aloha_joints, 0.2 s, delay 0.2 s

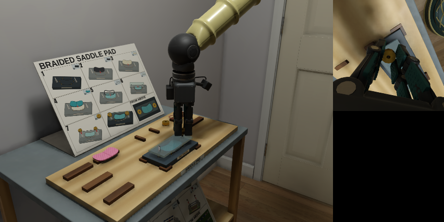R joints 131 61 26 127 89 58 -152, 555 -359 80, 0 -1 -100, -47 88 -1, 21. Torso joints 654. Camera 262 397 460, 39 -84 -37, -91 -41 0
[2.281, 1.062, 0.450, 2.214, 1.552, 1.006, -2.657, 0.19, 0.654]

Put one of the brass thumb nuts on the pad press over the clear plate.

[2.275, 1.059, 0.449, 2.214, 1.546, 1.001, -2.652, 0.00, 0.654]
